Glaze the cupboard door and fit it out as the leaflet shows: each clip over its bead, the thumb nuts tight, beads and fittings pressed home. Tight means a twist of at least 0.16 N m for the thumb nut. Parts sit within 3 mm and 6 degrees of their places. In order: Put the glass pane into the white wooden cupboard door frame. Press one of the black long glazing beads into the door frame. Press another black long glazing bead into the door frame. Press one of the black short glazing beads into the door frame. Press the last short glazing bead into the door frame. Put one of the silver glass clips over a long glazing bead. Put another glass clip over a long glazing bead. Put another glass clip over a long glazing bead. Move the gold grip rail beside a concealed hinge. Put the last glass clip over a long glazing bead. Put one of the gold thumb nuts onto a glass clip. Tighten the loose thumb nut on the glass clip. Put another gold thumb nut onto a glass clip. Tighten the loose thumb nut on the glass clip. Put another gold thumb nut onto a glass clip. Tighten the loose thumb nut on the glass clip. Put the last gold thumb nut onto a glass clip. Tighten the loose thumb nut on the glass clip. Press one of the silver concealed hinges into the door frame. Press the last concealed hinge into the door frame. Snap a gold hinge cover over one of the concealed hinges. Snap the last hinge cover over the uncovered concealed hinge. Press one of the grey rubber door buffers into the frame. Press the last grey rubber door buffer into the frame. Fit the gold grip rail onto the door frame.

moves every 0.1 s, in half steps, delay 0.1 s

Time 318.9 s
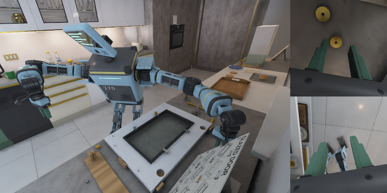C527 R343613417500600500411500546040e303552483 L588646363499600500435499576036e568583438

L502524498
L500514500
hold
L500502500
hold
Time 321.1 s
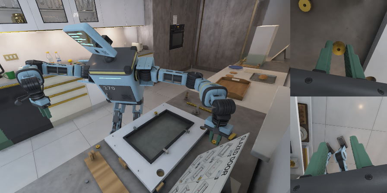C527 R343613417500600500411500546040e303552483 L580634374501600499435501576022e576578451

L439488568
L439486567
L444486558
L451490550
L463492539
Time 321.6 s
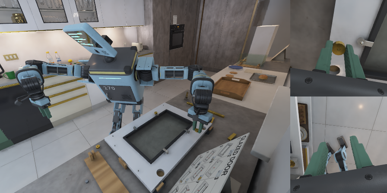C527 R343613417500600500411500546040e303552483 L564630391501600499435501576022e582571467

L474494528
L481498517
L489500509
hold
hold
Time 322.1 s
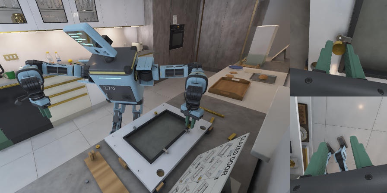C527 R343613417500600500411500546040e303552483 L557629398500600500435500576022e582569471

L500500500
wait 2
L500502502
L498506504e502508502
L498508502
L498510500
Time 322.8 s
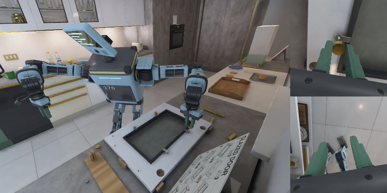C527 R343613417500600500411500546040e303552483 L557630399500600500435500576022e582570472

L500514502
L498512500
L498510500
L498510500
L500508500
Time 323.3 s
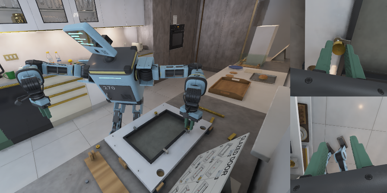C527 R343613417500600500411500546040e303552483 L557633399500600500435500576022e582570471

L500506498
L500506500
L500506500
L500506502
hold
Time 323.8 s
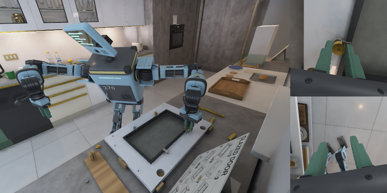C527 R343613417500600500411500546040e303552483 L557635399500600500435500576022e582570471

L500504500
L500506500
L500506500
L500500500
hold
hold
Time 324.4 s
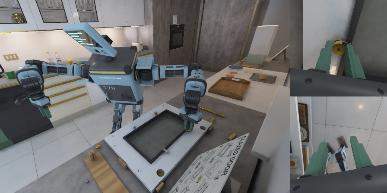C527 R343613417500600500411500546040e303552483 L557636399500600500435500576022e582570471

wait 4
L502502500
hold
L502504500
L502504500500506500500
L502504500502524500500
L502504500502546500500
